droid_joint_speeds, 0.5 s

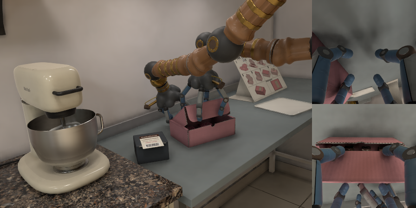R joints -78 41 76 87 -42 -89 -27, 638 71 987, 14 -4 -99, 87 48 10, 126, tips 0 -73 179, 72 -1 179, -2 73 178, -73 0 179. L joints -1 42 -11 39 38 -77 -162, 811 37 917, 0 -50 -87, 96 25 -14, 80, tips 0 50 179, 49 0 179, 0 -50 179, -49 0 179. Torso joints 605. Base. Camera -85 955 1351, 73 -63 -27, -67 -74 -8

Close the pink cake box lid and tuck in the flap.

[0.03, 0.01, -0.01, -0.03, 0.00, -0.01, -0.01, 0.45, 0.000, 0.010, -0.002, -0.013, 0.001, -0.002, 0.001, -0.016, 0.000, 0.014, 0.002, -0.001, 0.00, 0.00, 0.00, 0.00, 0.00, 0.00, 0.00, 0.57, 0.000, 0.000, 0.000, 0.000, 0.000, 0.000, 0.000, 0.000, 0.000, 0.000, 0.000, 0.000, 0.000, 0.000, 0.000, 0.000]
